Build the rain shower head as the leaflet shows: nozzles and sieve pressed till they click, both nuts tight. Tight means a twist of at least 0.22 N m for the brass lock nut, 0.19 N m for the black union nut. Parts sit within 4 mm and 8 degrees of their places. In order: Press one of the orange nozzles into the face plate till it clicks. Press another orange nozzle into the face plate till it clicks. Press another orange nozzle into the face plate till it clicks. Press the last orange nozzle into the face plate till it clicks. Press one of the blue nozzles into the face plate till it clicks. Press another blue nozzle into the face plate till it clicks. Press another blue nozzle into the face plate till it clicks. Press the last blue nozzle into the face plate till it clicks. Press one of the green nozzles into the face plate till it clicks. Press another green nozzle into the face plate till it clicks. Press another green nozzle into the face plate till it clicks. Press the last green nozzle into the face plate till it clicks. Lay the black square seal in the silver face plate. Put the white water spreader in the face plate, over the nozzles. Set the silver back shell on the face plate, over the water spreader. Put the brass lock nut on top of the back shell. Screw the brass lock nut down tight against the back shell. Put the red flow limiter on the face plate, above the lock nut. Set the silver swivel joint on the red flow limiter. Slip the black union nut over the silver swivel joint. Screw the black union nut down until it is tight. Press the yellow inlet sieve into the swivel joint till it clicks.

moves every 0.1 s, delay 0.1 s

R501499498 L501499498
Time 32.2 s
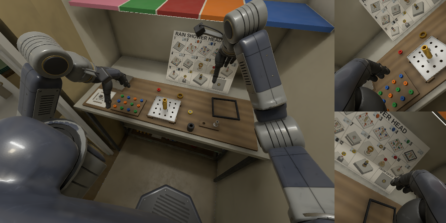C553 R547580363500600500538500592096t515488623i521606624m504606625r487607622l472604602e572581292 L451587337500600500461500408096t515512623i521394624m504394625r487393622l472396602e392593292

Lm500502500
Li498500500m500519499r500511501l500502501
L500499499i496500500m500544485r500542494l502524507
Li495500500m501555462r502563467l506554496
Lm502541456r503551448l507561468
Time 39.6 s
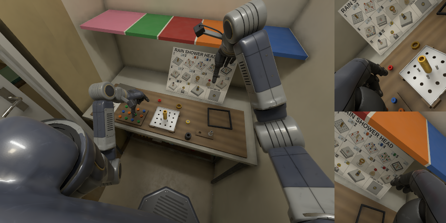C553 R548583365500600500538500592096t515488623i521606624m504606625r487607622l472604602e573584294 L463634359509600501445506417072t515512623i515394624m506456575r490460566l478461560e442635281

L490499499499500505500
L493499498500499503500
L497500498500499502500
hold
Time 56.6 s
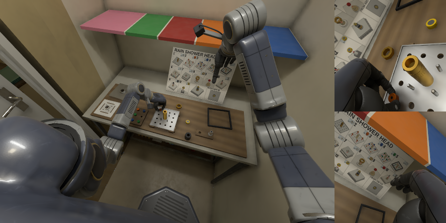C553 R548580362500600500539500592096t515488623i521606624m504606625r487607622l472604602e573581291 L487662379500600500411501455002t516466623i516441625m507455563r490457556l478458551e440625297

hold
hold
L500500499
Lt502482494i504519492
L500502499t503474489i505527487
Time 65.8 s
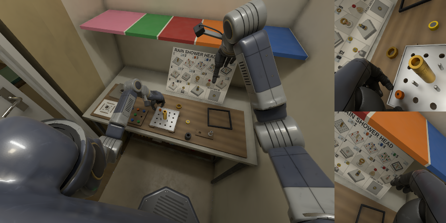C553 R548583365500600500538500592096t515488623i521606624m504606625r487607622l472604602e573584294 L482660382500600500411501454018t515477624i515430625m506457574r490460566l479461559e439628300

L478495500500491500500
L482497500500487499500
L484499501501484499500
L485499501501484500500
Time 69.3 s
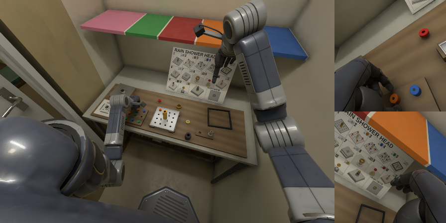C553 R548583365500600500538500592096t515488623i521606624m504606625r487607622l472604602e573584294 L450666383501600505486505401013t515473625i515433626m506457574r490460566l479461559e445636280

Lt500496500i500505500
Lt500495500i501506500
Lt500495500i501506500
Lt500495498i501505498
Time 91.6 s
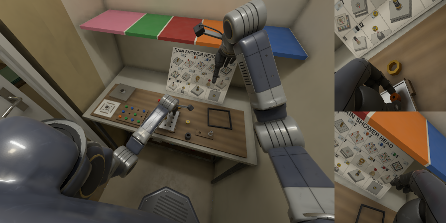C553 R548583365500600500538500592096t515488623i521606624m504606625r487607622l472604602e573584294 L509665374500600500478500403004t516467624i516440626m506455563r490457556l478458551e454633290

L500506498i503521492
L499506498t502480493
L499506498
L499506497
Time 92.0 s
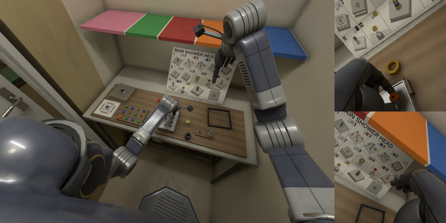C553 R548580362500600500539500592096t515488623i521606624m504606625r487607622l472604602e573581291 L509662372501600501477501403003t516466624i516440625m506455563r490457556l478458551e455630287

L499506497
hold
L499505497
L499506497
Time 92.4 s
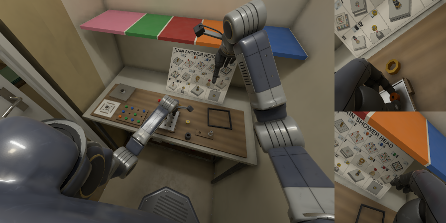C553 R548583365500600500538500592096t515488623i521606624m504606625r487607622l472604602e573584294 L509666375501600501478501403003t516466624i516440626m506455563r490457556l478458551e454634290

L499506497499500501500
hold
hold
L500501499499500500500t501490497i502511497
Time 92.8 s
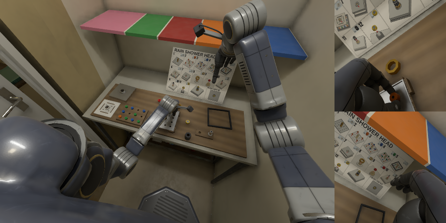C553 R548580362500600500539500592096t515488623i521606624m504606625r487607622l472604602e573581291 L509663372500600501477501403003t516466624i516440626m506455563r490457556l478458551e455630287

L500502499t500499500i500500501
L499502498t500501500i500499500
L499500498t500502500i499497500
L500498499t500503500i499496499
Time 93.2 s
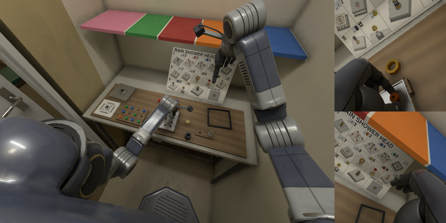C553 R548583365500600500538500592096t515488623i521606624m504606625r487607622l472604602e573584294 L509666374501600500477501403006t515468625i515438626m506455563r490457556l478458551e454634290

L500494499t500506500i500494499m500500502r500501502l500501501
L500490498m500503504r500502505l501503503
L500488498i500497500m500501507r500501504l500501503
L500492499m500500504r500503504l501501505
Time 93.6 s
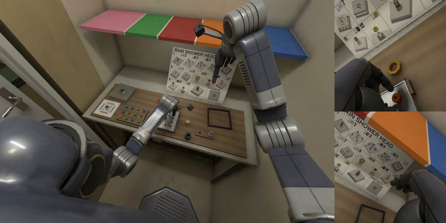C553 R548583365500600500538500592096t515488623i521606624m504606625r487607622l472604602e573584294 L509664374500600500478500403013t515473625i515433625m506456565r490458558l478459553e455633290

Lm500499505r500502504l501501504
L500499499i500501500m500501504l501501504
Lr500500502
L500497499t500503500i500498500m500500502r500500502l500500502
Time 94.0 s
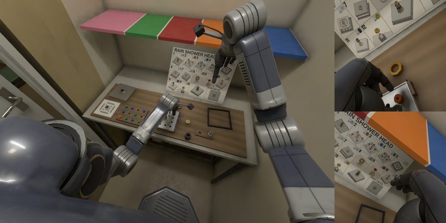C553 R548583365500600500538500592096t515488623i521606624m504606625r487607622l472604602e573584294 L509662374500600500478500403014t515474625i515432625m506457572r490460564l479461558e455633291

L500488498m500499502
L499477498
L496470498r500499501
L490470497
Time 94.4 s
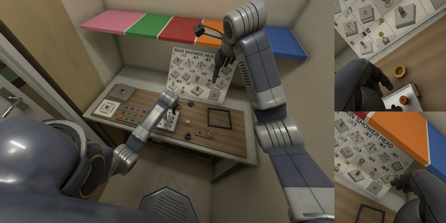C553 R548583365500600500538500592096t515488623i521606624m504606625r487607622l472604602e573584294 L508655374500600500478500403018t515477625i515430626m507457574r490460565l479461560e455633292

L477480498500499501500
L465493499
L461500498
L461500498500499500500
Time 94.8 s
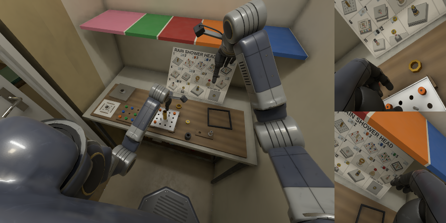C553 R548583365500600500538500592096t515488623i521606624m504606625r487607622l472604602e572584294 L497648374500600500478500402018t515477624i515430626m507457574r490460566l479461560e453633291

L461498497
L460498496500499500500
L458500496
L457501497499499500500
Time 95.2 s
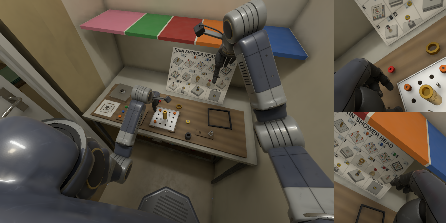C553 R548583365500600500538500592096t515488623i521606624m504606625r487607622l472604602e573584294 L479648373500600500480500402018t515477624i515430626m507457574r490460566l479461560e450635285

L458503496
L458505495500499501500
L460507496500498501500
L463509498500498500500
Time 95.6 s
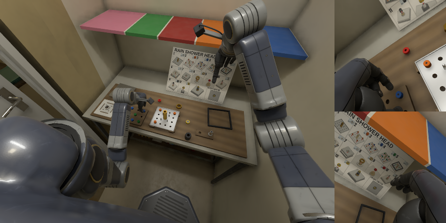C553 R548583365500600500538500592096t515488623i521606624m504606625r487607622l472604602e573584294 L460650371500600500481500402018t515477624i515430626m507457574r490460566l479461560e449636279

L463510497
L461509496500498500500
L460508496
L460508496
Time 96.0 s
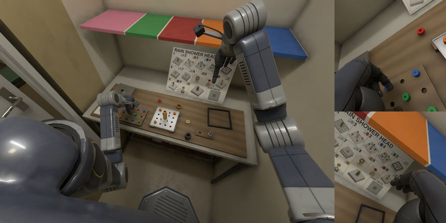C553 R548583365500600500538500592096t515488623i521606624m504606625r487607622l472604602e573584294 L443655370500600499484500401018t515477624i515430626m507457574r490460566l479461560e448636277

L460508497501498501500
L462510497
L472512497500499500500
L484512498
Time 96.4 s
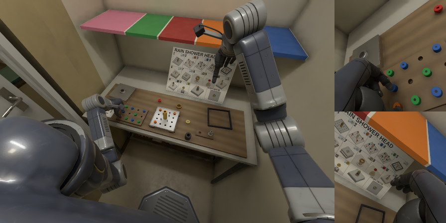C553 R548583365500600500538500592096t515488623i521606624m504606625r487607622l472604602e573584294 L426659369500600500486500401018t515477624i515430626m507457574r490460566l479461560e447636278

L494507498
hold
hold
L501499499
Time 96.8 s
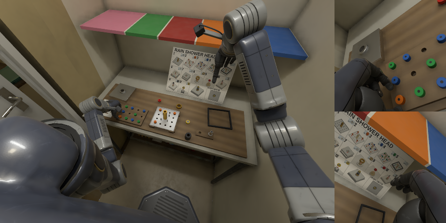C553 R548583365500600500538500592096t515488623i521606624m504606625r487607622l472604602e573584294 L423662369500600500486500401018t515477624i515430626m507457574r490460566l479461560e447636278

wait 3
L501499499
hold
hold
L501500499
L501503499
L502504499
